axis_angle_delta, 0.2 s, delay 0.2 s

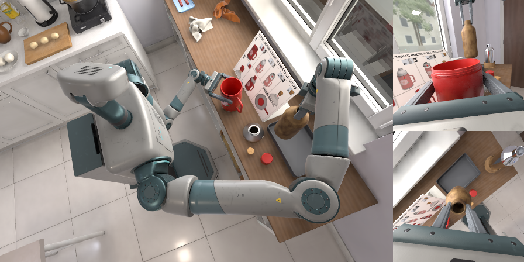R 658 -141 412, 0 0 -100, -77 -64 0, 44. L 533 163 167, 64 -77 0, -77 -64 0, 118. Base. Camera 268 -337 1174, -2 35 -94, 92 -35 -15

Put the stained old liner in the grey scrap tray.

right position: 5.8 -4.0 -4.1; rotation: -0.68 -0.70 -0.21 0.3; gripper: 3.4
left position: 0.0 0.0 0.0; rotation: -0.66 0.17 -0.74 0.1; gripper: 10.8
base: 0.0 0.0 0.0
